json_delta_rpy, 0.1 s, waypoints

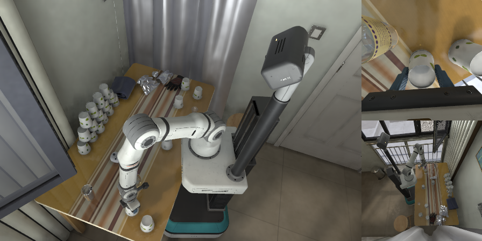R 415 239 57, 0 1 -100, -62 78 1, 59. Base. Camera 281 649 1297, -8 -61 -79, -100 1 9

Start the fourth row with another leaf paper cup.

{"arm": {"position": {"x": -0.6, "y": 0.6, "z": 10.7}, "rotation": {"roll": 0.1, "pitch": -0.2, "yaw": 0.0}, "grip": 0.51}, "base": {"forward": -0.6, "left": 0.0, "turn_left": 0.0}}
